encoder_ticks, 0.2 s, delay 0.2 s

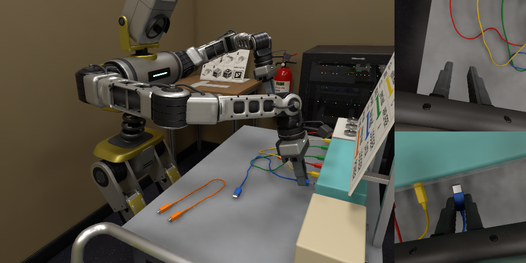R joints 86 10 -92 59 75 -75 52, 610 -49 901, 30 0 -95, 0 -100 0, 15. L joints 130 69 -118 120 94 -81 49, 415 294 1028, 29 1 -96, 1 -100 -1, 25. Torso joints 387. Base. Camera 701 -727 1292, -49 79 -37, 86 51 -3
3030,2163,1002,2725,2898,1198,2637,15,3526,2836,711,3419,3115,1121,2610,25,387,0,0,2048

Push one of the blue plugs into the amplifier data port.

3028,2161,1003,2715,2898,1202,2628,0,3525,2836,711,3419,3115,1121,2610,25,387,0,0,2048
